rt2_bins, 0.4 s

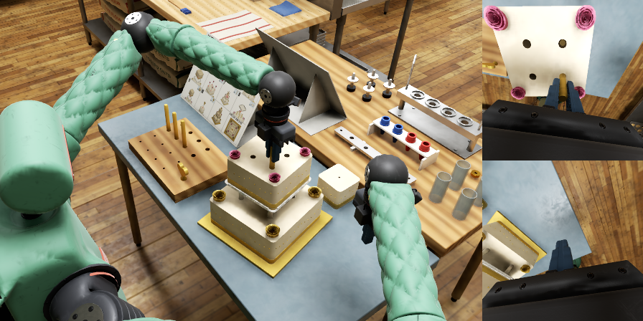R 698 -344 265, 0 0 -100, -26 -97 0, 0. L 656 -28 325, 1 0 -100, -1 -100 0, 14. Base. Camera 16 -749 1151, 45 60 -66, 81 -59 1

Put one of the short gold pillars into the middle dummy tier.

0 128 128 128 128 128 128 255 128 128 118 128 128 128 255 128 128 128
